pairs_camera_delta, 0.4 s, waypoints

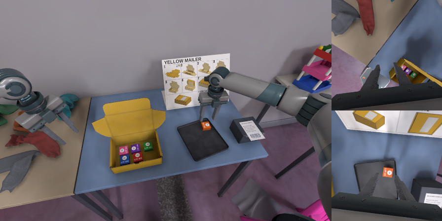R 222 40 850, 0 69 73, 99 -9 9, 58. L -380 98 624, 14 65 74, 52 -69 51, 50. Base. Camera 1514, 0 -68 -73

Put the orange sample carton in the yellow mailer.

R: position x=+4 y=+40 z=+45 rotation rx=+0.3 ry=+0.2 rz=-0.2 | L: position x=+0 y=+0 z=+0 rotation rx=+0.0 ry=+0.1 rz=+0.0 | base forward=+0 left=+0 turn_left=+0.0
